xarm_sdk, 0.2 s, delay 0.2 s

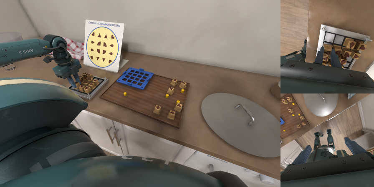R 323 -140 1361, 0 0 -100, 0 -100 0, 110. L 260 599 970, 0 0 -100, 96 27 0, 22. Base. Head 37 44. Camera 95 49 1347, 57 43 -70, 60 -80 0
right.set_servo_cartesian([323.5, -139.6, 1361.1, -180.0, 0.0, 0.1])
right.set_gripper_position(850)
left.set_servo_cartesian([259.9, 599.2, 969.7, -179.9, -0.1, 105.6])
left.set_gripper_position(169)
base.move(0.0, 0.0, 0.0)
head.move(36.7, 44.3)

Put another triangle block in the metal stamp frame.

right.set_servo_cartesian([323.3, -139.7, 1361.1, -180.0, 0.0, 0.1])
left.set_servo_cartesian([259.9, 599.6, 955.7, -180.0, -0.1, 105.7])
left.set_gripper_position(99)
